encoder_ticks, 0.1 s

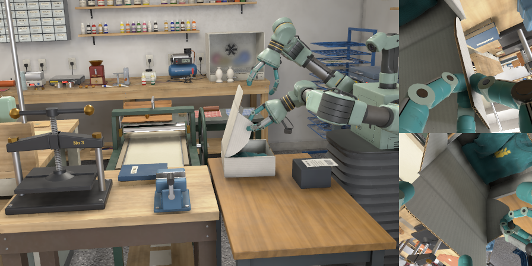R joints 129 25 -88 92 -119 119 98, 516 -100 331, 45 0 -89, -31 94 -15, 112, tips 0 -64 147, 55 32 147, -55 32 147. L joints 106 28 -91 122 -164 102 155, 573 46 198, 83 -14 -54, 10 99 -11, 0, tips 0 12 145, 6 0 146, -4 -1 146. Torso joints 265. Base. Camera 859 1611 622, -6 -96 -27, -100 7 -3
3513,2335,1051,3100,691,3406,3160,112,0,-64,147,55,32,147,-55,32,147,3258,2361,1012,3440,187,3203,3810,0,0,12,145,6,0,146,-4,-1,146,265,0,0,2048

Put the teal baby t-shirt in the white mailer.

3514,2299,1042,3037,699,3396,3103,112,0,-65,147,55,32,147,-56,32,147,3257,2361,1011,3441,184,3204,3812,30,0,-10,131,-26,15,119,26,15,118,265,0,0,2048
